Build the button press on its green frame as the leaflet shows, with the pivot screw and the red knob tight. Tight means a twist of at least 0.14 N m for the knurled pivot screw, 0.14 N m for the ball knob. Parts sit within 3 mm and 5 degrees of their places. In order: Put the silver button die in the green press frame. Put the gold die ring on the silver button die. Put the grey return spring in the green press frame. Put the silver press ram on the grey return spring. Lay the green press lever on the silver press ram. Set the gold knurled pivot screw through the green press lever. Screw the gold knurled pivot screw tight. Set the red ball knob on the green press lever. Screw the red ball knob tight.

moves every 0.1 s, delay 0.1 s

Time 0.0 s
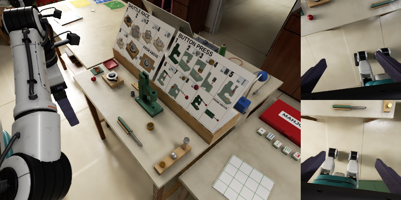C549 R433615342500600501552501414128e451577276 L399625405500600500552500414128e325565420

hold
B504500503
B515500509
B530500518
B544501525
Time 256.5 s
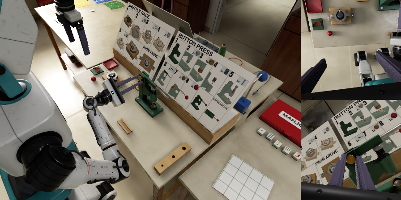C549 R484661425579499562543572445023e462690322 L416625440500600500567500426128e341566441

R500500500519500514500
R501500500513500510500
R501500500511499508500
R500500500510500508500
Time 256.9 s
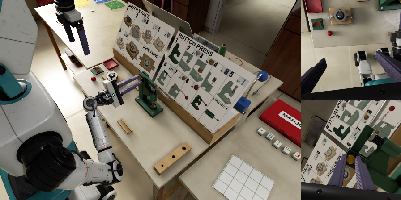C549 R484661425579499561524593471022e456693321 L416625440500600500567500426128e341566441

R500500500510500508500
R500500501510500508500
R500500501511500508500
R500500500511500508500
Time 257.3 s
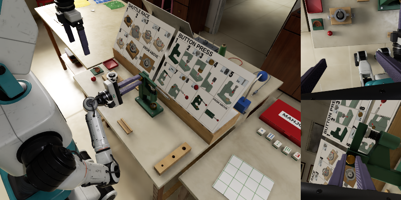C549 R484660425579499561512598486022e453694320 L416625440500600500567500426128e341566441

R501500500508500506500
R501500500504500503500
hold
hold
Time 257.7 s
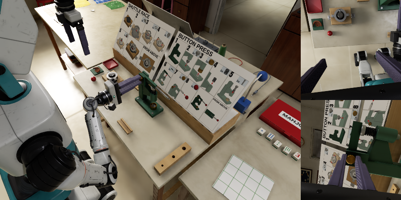C549 R484660425579499561503600498022e451695320 L416625440500600500567500426128e341566441

R500500500500500500514
hold
hold
hold
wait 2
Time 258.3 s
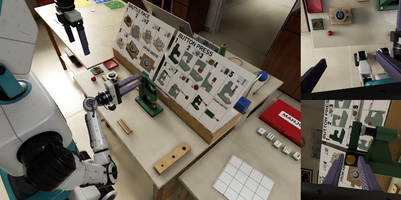C549 R484660425579499561503600498036e451695320 L416625440500600500567500426128e341566441

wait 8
R500500500495500496500
R500500500486500489500
R500500500479500484500
R500500500476500482500
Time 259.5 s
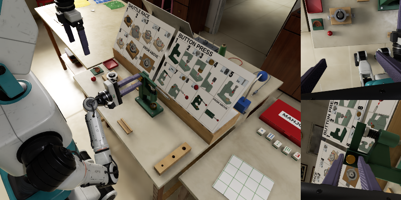C549 R484661425579498561514598484036e452694320 L416625440500600500567500426128e341566441

R500500500476500481500
R500499500476500481500
R501500500476500482500
R500500501476500482500
